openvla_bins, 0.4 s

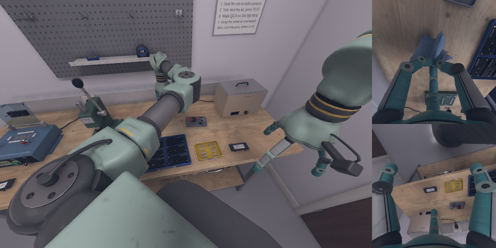R 251 82 333, 0 70 72, -83 -40 39, 142, tips 0 -82 147, 71 41 147, -71 41 147. L -126 -129 766, 1 70 71, 69 51 -51, 3, tips 0 6 148, 10 -6 146, -8 -6 147. Camera 594, 0 -70 -72

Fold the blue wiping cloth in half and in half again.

128 128 128 128 128 128 255 128 128 128 128 128 128 128 128 128 71 150 106 127 151 150 17 128 128 128 128 128 128 128 128 128
